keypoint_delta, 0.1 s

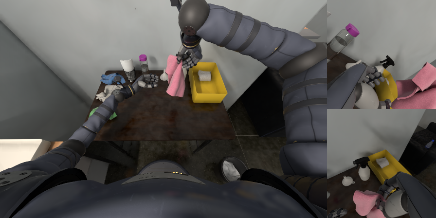R 76 296 444, -39 89 22, 81 22 54, 4, tips 16 40 122, 21 59 125, 5 59 124, -12 56 122, -27 57 109. L -44 441 469, 100 0 -5, -5 0 -100, 43, tips 15 -18 124, 21 -76 125, 4 -76 126, -13 -77 121, -28 -79 109. Base. Head 0 57. Camera 1301, 0 84 54, 100 0 0

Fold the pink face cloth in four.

R502495509496499484485497484t501508497i499496498m499498499r500501500l500500500 L502506503500491496500491505t500500500i500499500m500500500r500500500l500500500
